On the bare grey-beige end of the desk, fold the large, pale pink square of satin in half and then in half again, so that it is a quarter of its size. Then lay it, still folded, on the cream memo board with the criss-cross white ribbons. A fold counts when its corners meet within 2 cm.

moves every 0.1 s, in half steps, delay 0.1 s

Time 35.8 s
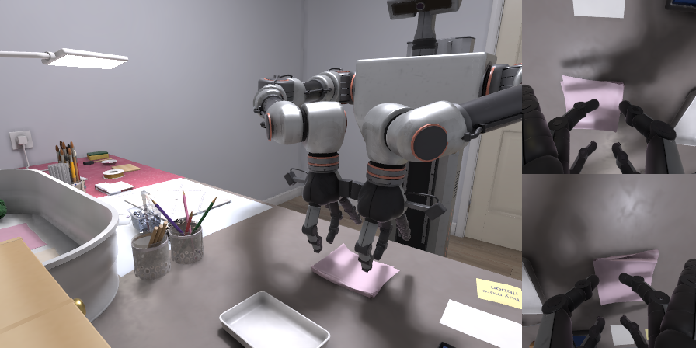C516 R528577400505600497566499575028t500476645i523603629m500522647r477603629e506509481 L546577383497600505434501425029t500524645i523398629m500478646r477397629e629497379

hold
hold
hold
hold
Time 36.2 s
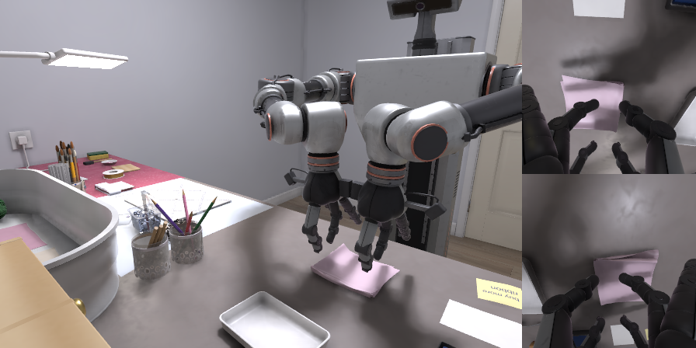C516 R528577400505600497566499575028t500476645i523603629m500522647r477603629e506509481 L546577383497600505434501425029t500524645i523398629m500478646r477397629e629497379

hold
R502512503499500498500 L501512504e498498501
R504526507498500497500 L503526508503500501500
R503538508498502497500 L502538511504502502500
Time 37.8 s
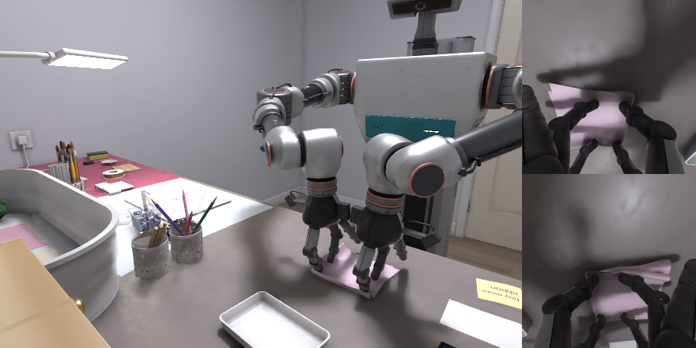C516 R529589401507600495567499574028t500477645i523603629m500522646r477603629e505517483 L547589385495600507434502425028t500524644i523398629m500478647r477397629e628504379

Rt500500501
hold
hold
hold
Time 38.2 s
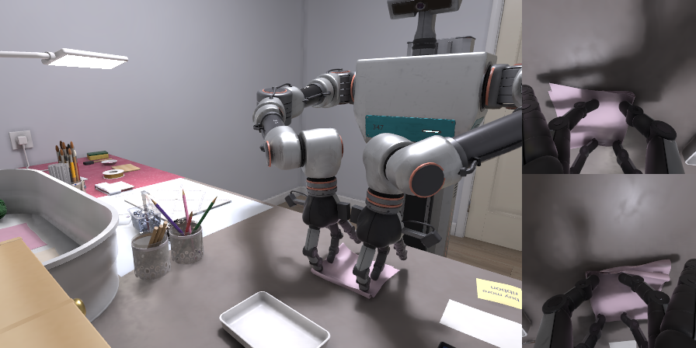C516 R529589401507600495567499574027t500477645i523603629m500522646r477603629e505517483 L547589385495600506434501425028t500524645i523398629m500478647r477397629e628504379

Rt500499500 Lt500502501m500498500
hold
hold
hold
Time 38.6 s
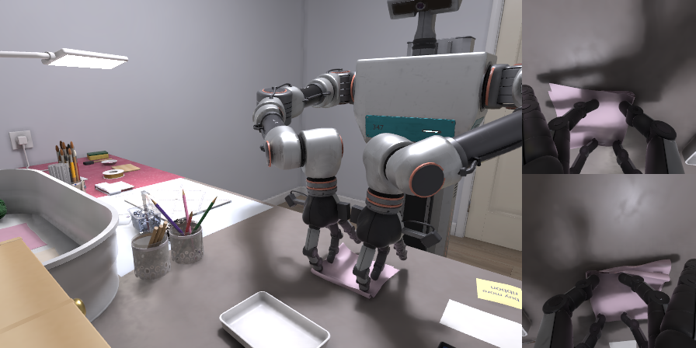C516 R529589401507600495567499574028t500477645i523603629m500522646r477603629e505517483 L547589385495600506434501425029t500524645i523398629m500477646r477397629e628504379

hold
Rm500501501
hold
hold
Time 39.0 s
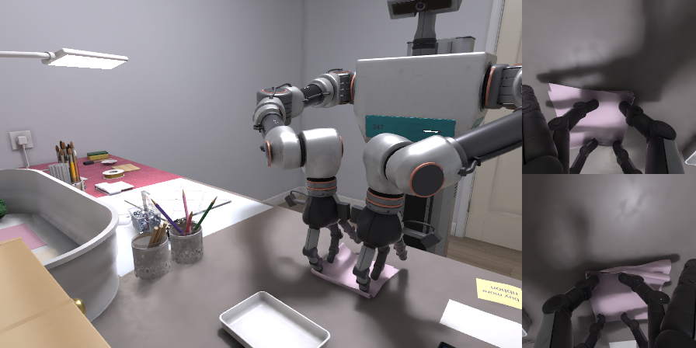C516 R529589401507600495567499574028t500476645i523603629m500522647r477603629e505517483 L547589385495600506434501425029t500524645i523398629m500477646r477397629e628504379

Lt500503501
hold
Lm500498501
Rm500502500
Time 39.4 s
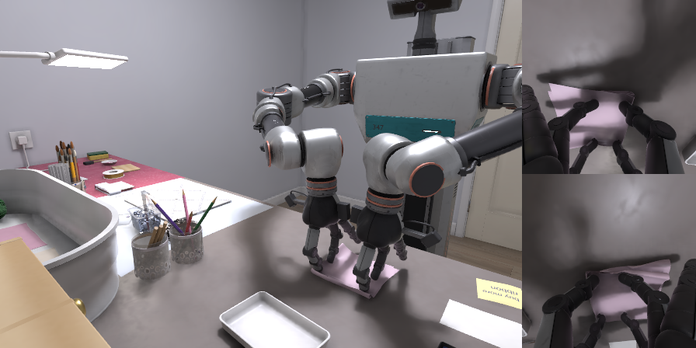C516 R529589401507600495567499574028t500476645i523603629m500522647r477603629e505517483 L547589385495600506434501425029t500524645i523398629m500477646r477397629e628504379

hold
hold
Lt500504502
hold
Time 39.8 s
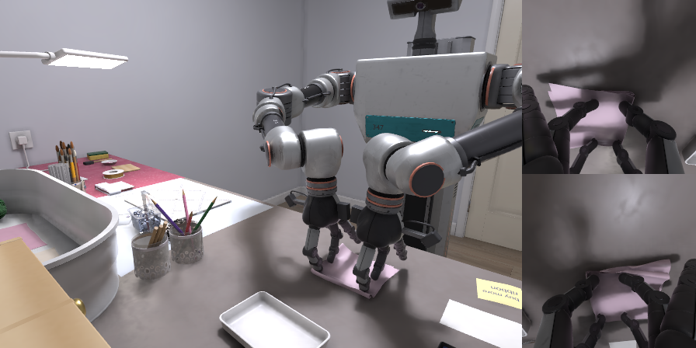C516 R529589401507600495567499574028t500477645i523603629m500522647r477603629e505517483 L547589385495600506434501425029t500524645i523398629m500477647r477397629e628504379

hold
Lm500499501
Rm500501500 Lt500504501
hold
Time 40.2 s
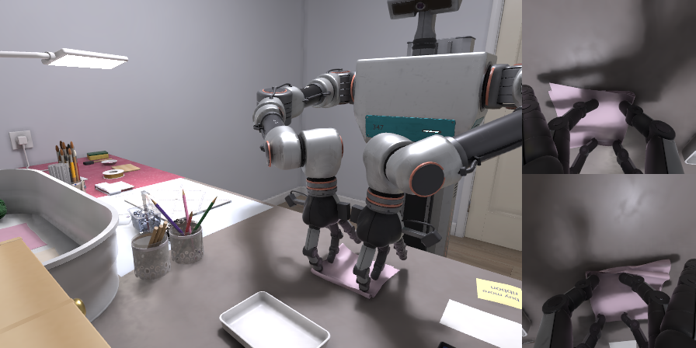C516 R529589401507600495567499574028t500476645i523603629m500522647r477603629e505517483 L547589385495600506434501425029t500524645i523398629m500477647r477397629e628504379

Rt500499501
Lm500499500
Lt500504500
hold
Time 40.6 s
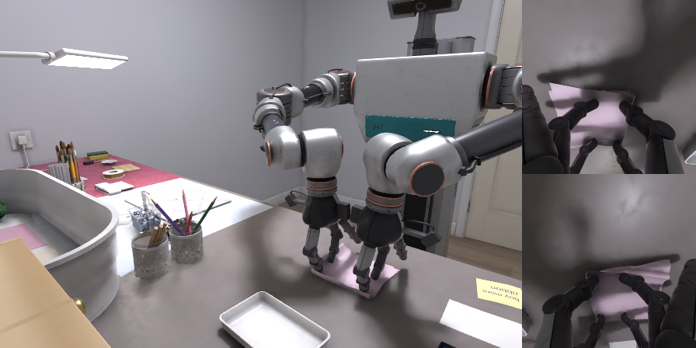C516 R529589401507600495567499574029t500476645i523603629m500523646r477603629e505517483 L547589385495600506434501425029t500524645i523398629m500477647r477397629e628504379

hold
R501506502t500503500m500498500 L502506499t500499500m500503500
R502506503t500506500m500496500 L504506502t500496500m500505500
R502506503m500496500 L504506502m500505500
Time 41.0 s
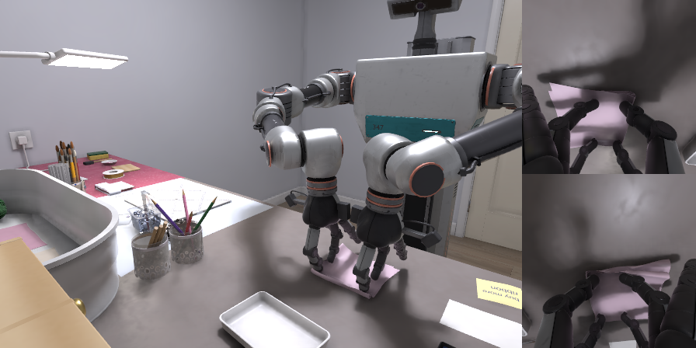C516 R529589401507600495567499574027t500477645i523603629m500522646r477603629e504517484 L547589385495600506434501425028t500525645i523398629m500479647r477397629e628504379

R503506505t500506500m500496500 L504506502t500495500m500505500
R503506505t500506500m500496500 L505506504t500496500m500505500
R503506505t500505500m500496500 L505506504t500496500m500505500
Rt500505500m500496500 L504506502t500496500m500505500
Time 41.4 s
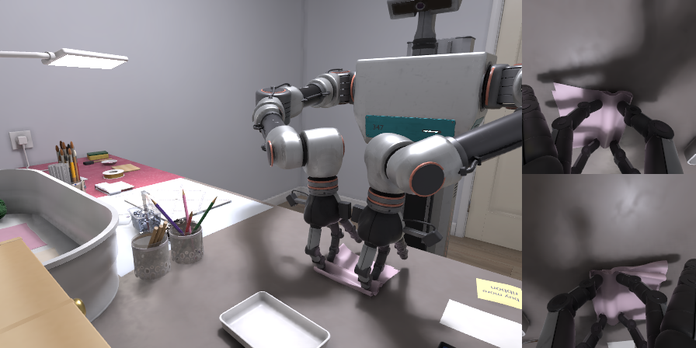C516 R530589402507600495567499574016t500484645i523603629m500517646r477603629e504517484 L548589386495600506433501425018t500520645i523398629m500484646r477397629e629503378

R502506503t500505500m500496500 L504506502t500496500m500505500
R503506505t500505500m500496500 L504506502t500496500m500505500
R503506505t500505500m500496500 L504506502t500496500m500504500
R503506505t500505500m500496500 L505506504t500496500m500504500
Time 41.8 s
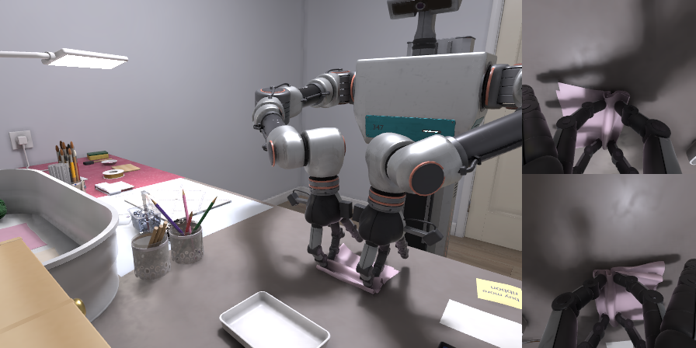C516 R530589403507600495567499574007t500488645i523603629m500513646r477603629e503516484 L548589387495600506434501425009t500516644i523398629m500490646r477397629e630503378

R503506505t500501500m500495500 L505506504t500496500m500504500
R502506503m500494500 L505506504t500496500m500505500
R502506503m500494500 L504506502t500501500m500505500
Rt500500499m500493499 Lt500501500m500505500
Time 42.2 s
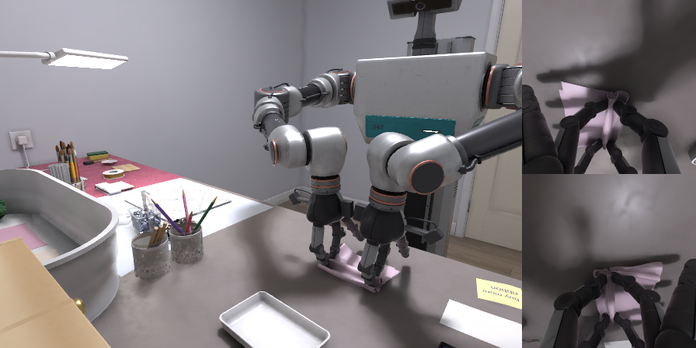C516 R531589404507600495567499574004t500488646i523603629m500510647r477603629e503516485 L549589388495600506433501425004t500515645i523398629m500493647r477397629e630503378

Rm500493499 Lm500506500
Rt500502499m500497499 Lt500498499m500502499
Rt500512495i500498501m500483491r500498501 Lt500487495i500502501m500517491r500502502
Rt500522489i500496504m500469481r500495504 Lt500477490i500504504m500530480r500505504
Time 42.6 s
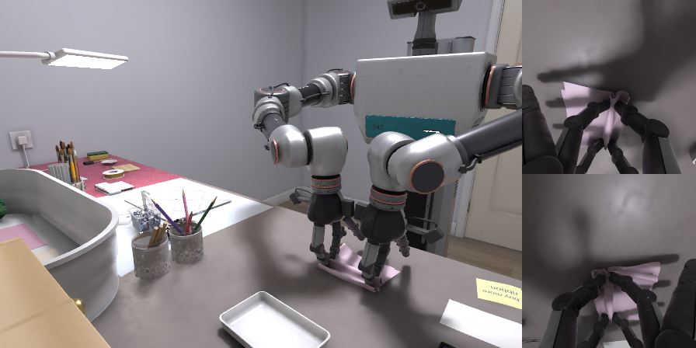C516 R531589404507600495567499574003t500487645i523603629m500508647r477603629e503516485 L549589388495600506433501425003t500516645i523398629m500496647r477397629e630503378

R498504501t500529483i500494505m500461471r500494505 L502504499t500471485i500506505m500537472r500506505
R501494504t500528484i500494505m500462472r500494505 L504494502i500506505r500506505
R502480506i500494505r500494505 L506480506i500506505r500506505
R506460513i500494505m500463473r500493505 L509460511i500506505r500506505
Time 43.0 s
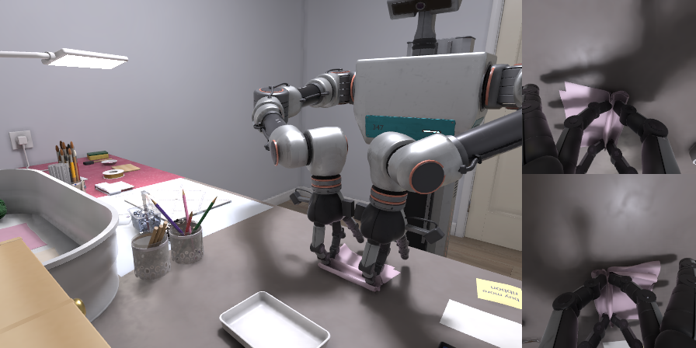C516 R532588405507600496567498574000t500489645i523596635m500505646r477596635e502515485 L550588388495600507434502425000t500514645i523404635m500497646r477404635e631501378

R513442520i500493505r500493504 L515444519i500507505r500507505
R523434535i500495503r500493504 L525434534i500504503
R531434547i500497502r500493504 L534434547i500503502
R539440558i500497502r500493504 L540440557r500502501e529452497
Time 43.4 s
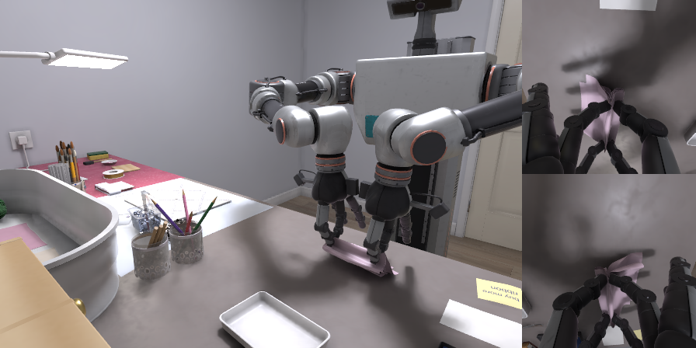C516 R536576410507600495567499574000t500489645i523589640m500505646r477587640e497507490 L554576394495600506434501425000t500514645i523410639m500497646r477411640e636493377

R542448563i500496503r500493504 L544448562r500502501e531452499
R540458560i500497502r500494503 L541458559r500502501
R534466552i500500499 L536466551i500501500r500503502
R526474540i500502498 L528474539r500504502
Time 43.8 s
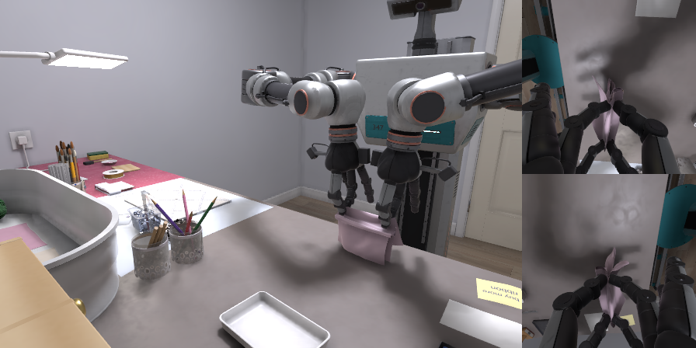C516 R544565423507600495567499574000t500489645i523586642m500505646r477580644e493501495 L563565407494600506434501425000t500514645i523412640m500497646r477413641e642484377

R519480528r500498500 L520480527i500502501r500503501
R511488517 L513490516i500505503
Lr500503501
Lr500504502
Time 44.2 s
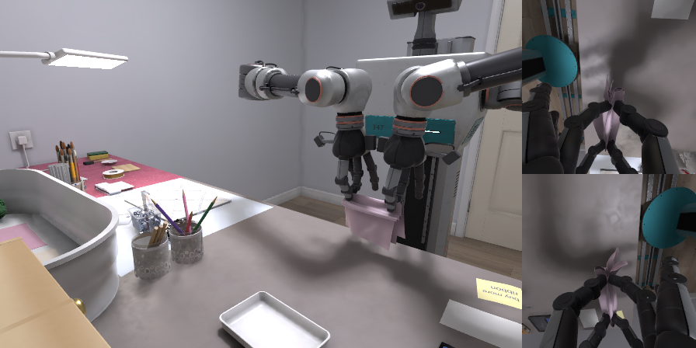C516 R548561428507600495567499574000t500489645i523584643m500505646r477577645e492499496 L566561412495600506433501425000t500514645i523416642m500497646r477417643e643483377

Lr500505502
hold
hold
hold
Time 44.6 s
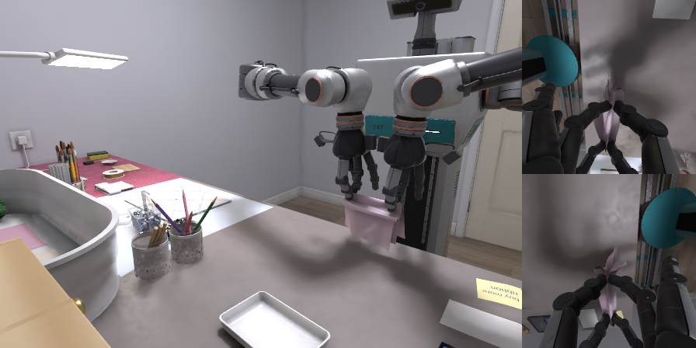C516 R548561428507600495567499574000t500489645i523584643m500505646r477577645e492499496 L566561412495600507433502425000t500514645i523418644m500497646r477422645e643483377

hold
hold
B500496500
B500489500
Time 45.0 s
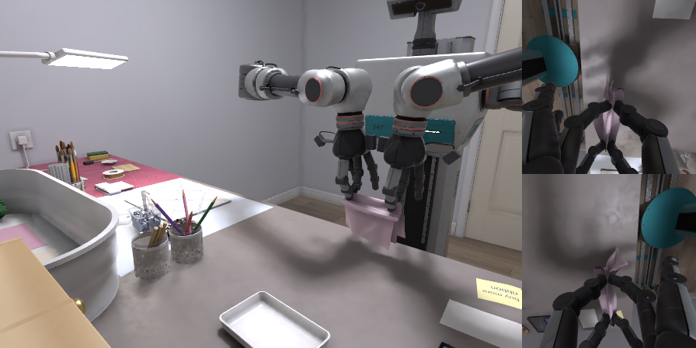C516 R548561428507600495567498574000t500489645i523584643m500505646r477577645e492499497 L566561412495600507433502425000t500514645i523418644m500497646r477423645e643483377

B499481500
B499474500
B500467500
B500461501
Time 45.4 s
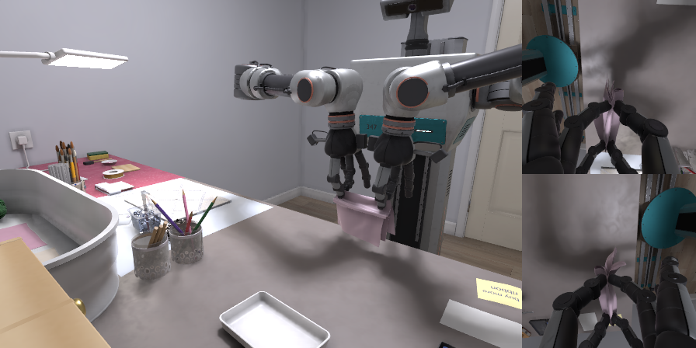C516 R541561435507600495567499574000t500489645i523584643m500505646r477577645e484499504 L560561418495600507433502425000t500514645i523418644m500497646r477423645e635483384

B500455501
B500450501
B500445500
B499440500
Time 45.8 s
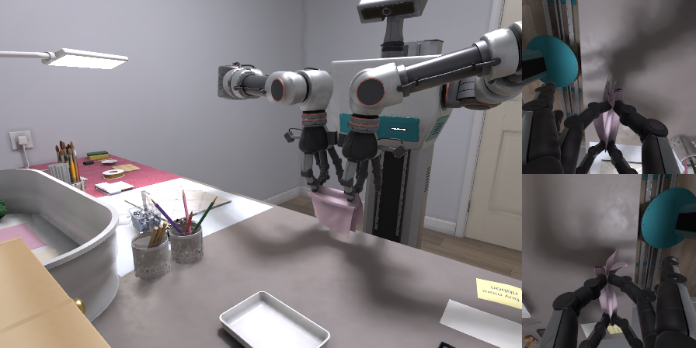C516 R526561448507600496567498574000t500489645i523584643m500506646r477577645e468499518 L545561432495600507434502425000t500514645i523418644m500497646r477423645e619483399

B499436501
B500433501
B500432501
L499500498 B499430501
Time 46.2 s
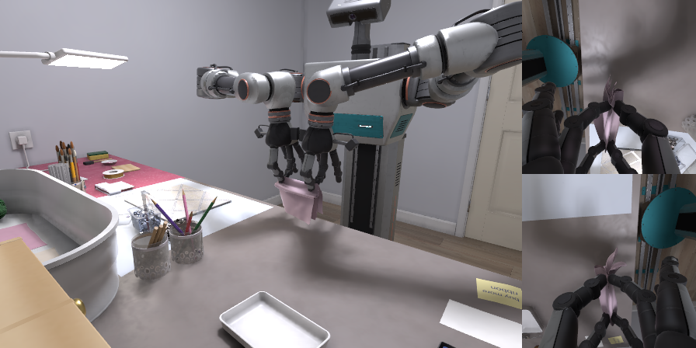C516 R505561467507600495567499575000t500489645i523584643m500506646r477577645e446499537 L523561451495600507434502425000t500514645i523418644m500497646r477423645e598483419

B499429501
B500429501
B499430500
B499431500
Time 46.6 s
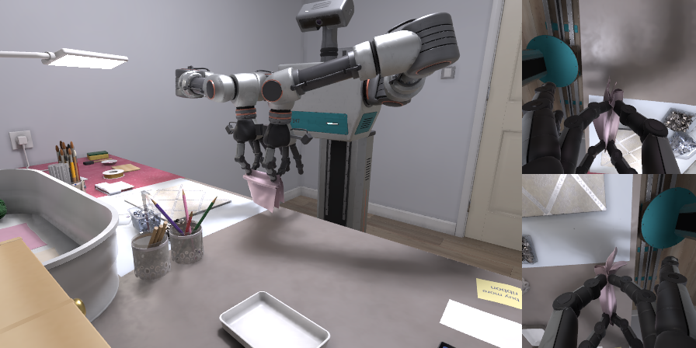C516 R482561488507600495566499575000t500489645i523584643m500506646r477577645e423499558 L500561472495600507434502425000t500514645i523418644m500497646r477423645e575483440

B500433501
B499436501
B499440501
B500445501
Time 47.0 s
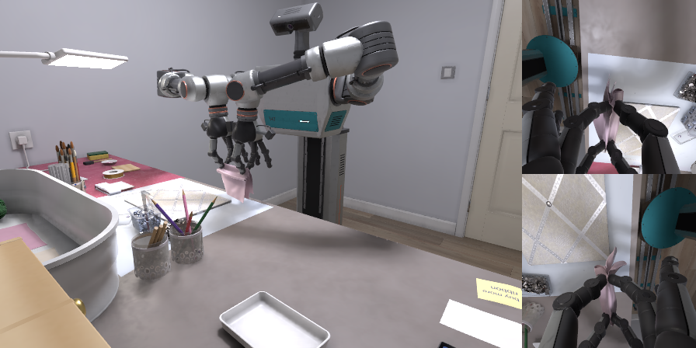C516 R460561508507600495566498575000t500489645i523584643m500506646r477577645e402499577 L479561491495600507434502425000t500514645i523418644m500497646r477423645e554483459

B499450501
B499455500
B500461500
B499467500
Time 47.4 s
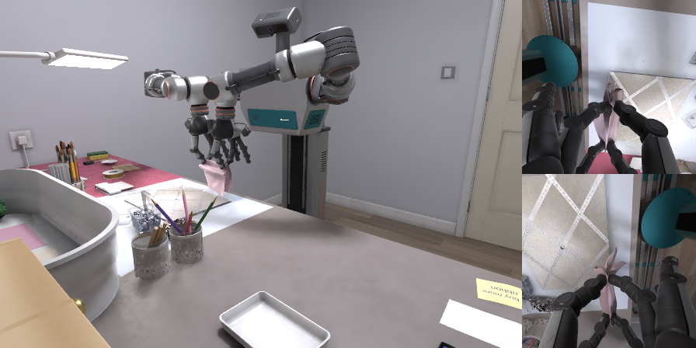C516 R445561522507600495566499575000t500489645i523584643m500506646r477577645e387499590 L463561506495600507434502425000t500514645i523418644m500497646r477423645e539483472

B499474500
B500481500
B500489500
B500496500
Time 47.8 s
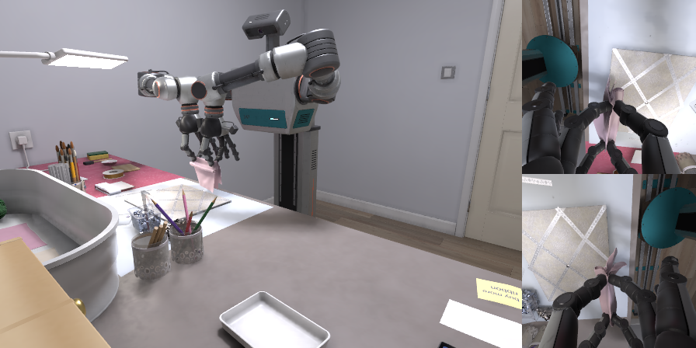C516 R437561529508600495566499575000t500489645i523584643m500506646r477577645e380499596 L455561513495600507434502425000t500514645i523418644m500497646r477423645e533483478

hold
hold
hold
hold
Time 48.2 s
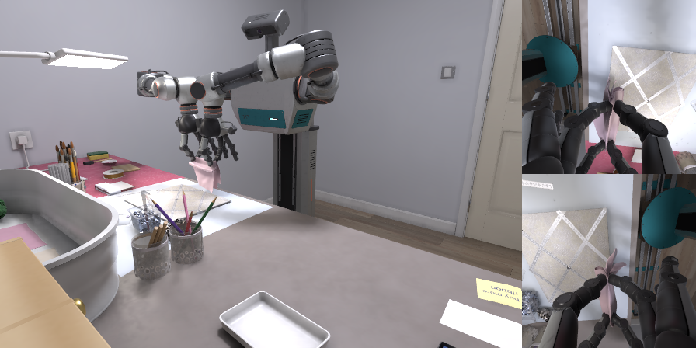C516 R437561529507600496566498575000t500489645i523584643m500506646r477577645e380499596 L456561513495600507434502425000t500514645i523418644m500497646r477423645e533483478

hold
R487510494 L486510493
R473518484 L473518484
R458526473500502500500 L460526472500502500500
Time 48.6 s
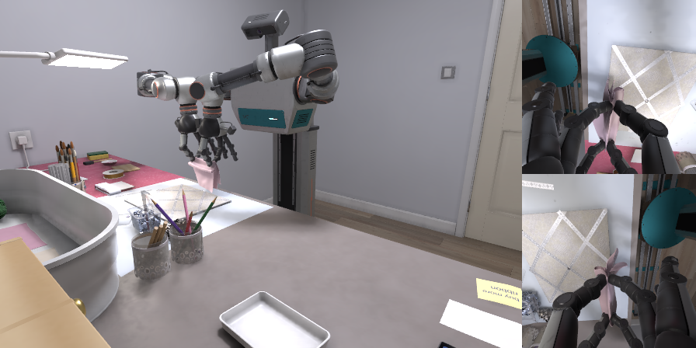C516 R435562528507600496566498575000t500489645i523584643m500506646r477577645e380501596 L453563512495600507434502425000t500514645i523418644m500497646r477423645e530484479

R449530462 L450530461
R447532453 L449532452
R450536447 L450536447
R453542447 L452542445
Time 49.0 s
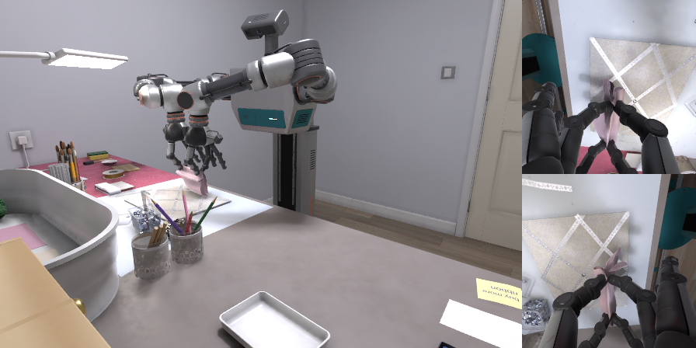C516 R424569519508600496567498575000t500489645i523584643m500506646r477577645e382505594 L443569503496600507434502425000t500514645i523418644m500497646r477423645e522491480

R455548450 L454546449
R459548455 L460546454
R465546461 L467544462
R474540472 L477542472
